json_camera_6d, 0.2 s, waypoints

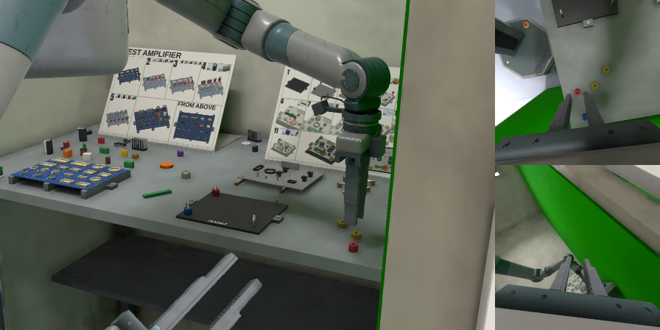R -11 131 695, 65 -62 44, 69 73 2, 30. L 201 94 1117, -1 95 31, 47 -27 84, 29. Base. Camera 512, 1 -95 -31
{"right": {"position": [-0.011, 0.131, 0.695], "rotation": [0.329, -0.287, -0.900, 0.687, 0.727, 0.020], "gripper": 0.030}, "left": {"position": [0.201, 0.094, 1.117], "rotation": [-0.882, -0.157, 0.443, 0.470, -0.268, 0.841], "gripper": 0.029}, "base": [0.000, 0.000, 0.000]}

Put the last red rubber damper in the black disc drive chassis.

{"right": {"position": [-0.011, 0.131, 0.695], "rotation": [0.329, -0.288, -0.899, 0.688, 0.726, 0.019], "gripper": 0.030}, "left": {"position": [0.204, 0.103, 1.115], "rotation": [-0.882, -0.150, 0.446, 0.471, -0.269, 0.840], "gripper": 0.029}, "base": [0.000, 0.000, 0.000]}
